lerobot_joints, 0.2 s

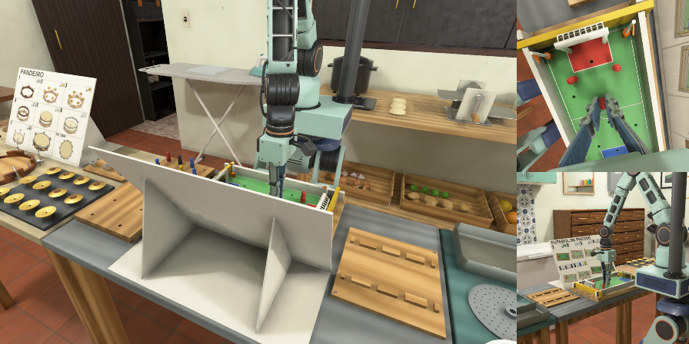R joints 3 29 15 130 -18 23 -63, 389 67 865, 0 0 -100, 100 -1 0, 12. Torso joints 380. Base. Camera 960 274 1296, -79 -36 -50, -42 91 1
{"j1.pos": 2.9, "j2.pos": 29.0, "j3.pos": 14.9, "j4.pos": 129.6, "j5.pos": -17.9, "j6.pos": 23.1, "j7.pos": -62.8, "grip.pos": 9, "t1.pos": 379.6, "forward.pos": 0.0, "left.pos": 0.0, "turn_left.pos": 0.0}

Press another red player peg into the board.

{"j1.pos": 3.0, "j2.pos": 28.9, "j3.pos": 14.9, "j4.pos": 129.7, "j5.pos": -17.9, "j6.pos": 23.1, "j7.pos": -62.9, "grip.pos": 20, "t1.pos": 379.6, "forward.pos": -0.1, "left.pos": 0.2, "turn_left.pos": 0.0}
